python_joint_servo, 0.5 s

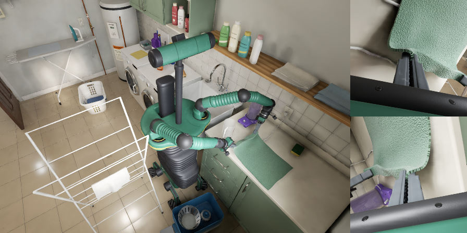R joints 1 63 57 110 27 -9 -1, 390 283 947, 10 77 -63, -8 -62 -78, 3. L joints 39 56 -32 76 48 84 -65, 389 523 949, 17 -49 -86, 26 -82 51, 3. Torso joints 671. Base. Camera 874 -567 2173, -59 38 -72, 55 84 -1
right.servo_j([0.022, 1.098, 0.988, 1.923, 0.476, -0.153, -0.017])
right.gripper.move(0.003)
left.servo_j([0.673, 0.977, -0.565, 1.330, 0.837, 1.466, -1.134])
left.gripper.move(0.003)
torso.move(0.671)
base.move(0.000, 0.000, 0.000)

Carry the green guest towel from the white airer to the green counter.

right.servo_j([-0.105, 1.084, 0.875, 1.927, 0.464, -0.073, -0.051])
right.gripper.move(0.000)
left.servo_j([0.659, 0.994, -0.561, 1.417, 0.676, 1.344, -1.449])
left.gripper.move(0.000)
